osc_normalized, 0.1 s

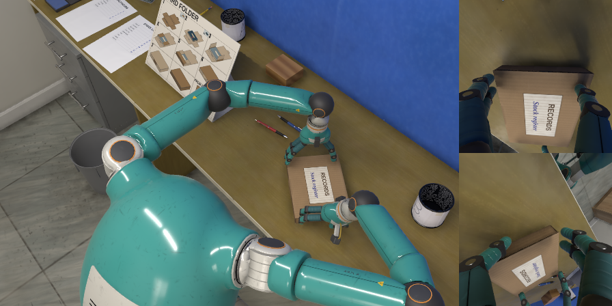R 363 -220 53, 0 48 -88, -51 75 41, 79, tips 0 -48 145, 12 48 147, -12 48 147. L 539 -79 51, -8 1 -100, 64 -77 -6, 126, tips 0 74 146, 12 -73 146, -12 -73 147. Base. Camera -272 -508 1302, 43 42 -80, 62 -78 -7

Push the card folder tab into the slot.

[0.000, 0.000, 0.000, 0.000, 0.000, 0.000, -0.26, 0.000, 0.000, 0.000, 0.000, 0.000, 0.000, 0.000, 0.000, 0.000, -0.001, 0.001, -0.003, 0.000, 0.000, 0.000, -0.82, 0.000, 0.000, 0.000, 0.000, 0.000, 0.000, 0.000, 0.000, 0.000, 0.000, 0.000, 0.000]
